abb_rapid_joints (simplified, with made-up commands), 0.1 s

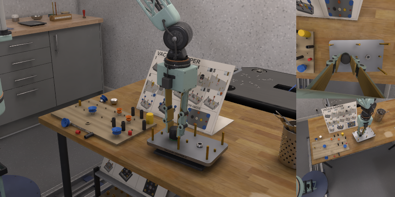R joints -23 64 78 0 38 -63, 884 370 94, 0 0 -100, 100 -6 0, 39. Torso joints 252. Base. Camera 1532 -524 650, -61 70 -37, 75 66 0
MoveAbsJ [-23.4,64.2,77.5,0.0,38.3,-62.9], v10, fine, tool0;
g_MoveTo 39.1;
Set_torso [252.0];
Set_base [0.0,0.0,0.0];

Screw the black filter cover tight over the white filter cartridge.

MoveAbsJ [-23.4,64.3,77.5,0.0,38.2,-54.6], v10, fine, tool0;
g_MoveTo 27.7;
Set_base [0.0,-0.1,0.0];
